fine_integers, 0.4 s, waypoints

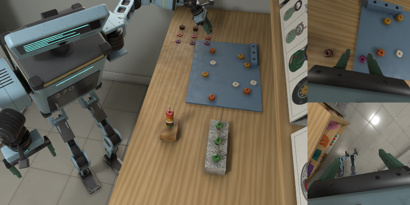R 431 -291 243, 0 0 -100, 0 -100 0, 110. L 153 824 93, 46 34 -82, 59 -81 0, 48. Base. Camera 1048 -246 1055, -53 38 -76, 62 78 -4
43144,-29104,24266,-31413,3,-22,11000,15279,82420,9306,-26898,-8828,-8464,4794,0,0,0

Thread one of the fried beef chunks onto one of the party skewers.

43142,-29089,24263,-31421,3,-19,11000,8125,90486,6121,-26592,-9281,-8372,4794,-3,14,1
